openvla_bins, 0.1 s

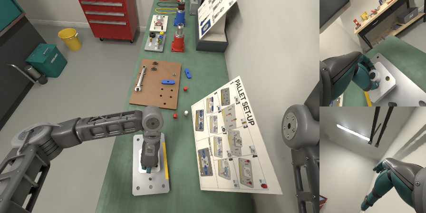R 199 -359 96, -13 -61 78, 5 -79 -61, 96, tips 15 -12 123, 21 106 124, 4 106 125, -13 107 122. L -47 225 584, 2 49 87, 9 -87 49, 32, tips 15 -23 124, 23 -70 125, 6 -70 125, -10 -43 56. Base. Head 6 60. Camera 1597, 0 -50 -87

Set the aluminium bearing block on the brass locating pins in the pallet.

128 128 128 128 128 128 255 128 128 128 128 128 128 128 128 128 128 128 128 128 129 130 128 128 128 45 128 128 128 128 128 128 128 128 128 128 128 128 128 128 128 128 128
